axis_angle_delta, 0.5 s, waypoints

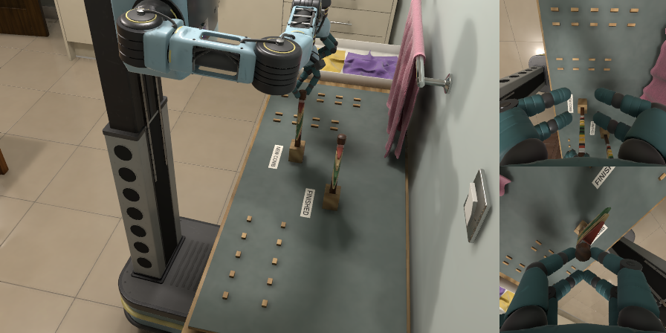R 349 88 244, 0 0 -100, -70 -71 0, 16, tips 18 -15 130, 19 16 131, -19 6 127, -19 -6 127. L 353 254 247, 0 0 -100, 100 6 0, 26, tips 19 21 109, 19 -21 109, -19 -21 109, -19 21 109. Base. Camera 527 -1064 976, -20 73 -66, 96 27 2

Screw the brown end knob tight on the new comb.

right position: 0.9 0.5 -0.1; rotation: 0.00 -0.01 -1.00 32.4; gripper: 0.0; thumb: 0.0 1.2 -0.4; index: 0.0 -1.9 -0.8; middle: 0.0 -0.9 -0.4; ring: 0.0 0.9 -0.4
left position: 0.0 0.0 0.0; rotation: 1.00 -0.01 0.01 0.1; gripper: 2.7; thumb: 0.0 0.0 0.0; index: 0.0 0.0 0.0; middle: 0.0 0.0 0.0; ring: 0.0 0.0 0.0
base: 0.0 0.0 0.0
